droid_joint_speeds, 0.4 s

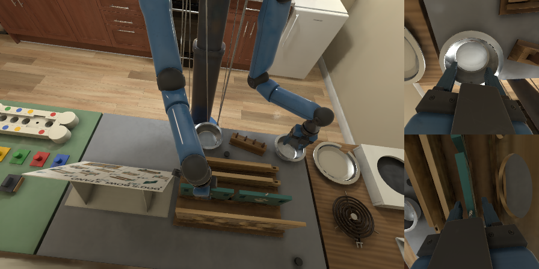R joints -22 42 51 14 -88 -68, 625 67 131, 0 26 -97, 100 1 0, 46. L joints 44 2 105 0 -106 -58, 342 466 78, 0 0 -100, -24 -97 0, 64. Torso joints 796. Base. Camera 811 9 833, -52 1 -86, -10 99 8

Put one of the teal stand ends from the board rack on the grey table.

[0.00, 0.02, -0.18, -0.01, 0.16, -0.04, 0.51, 0.00, 0.00, 0.01, 0.00, 0.00, 0.00, 0.31, 0.000, 0.000, 0.000, 0.000]
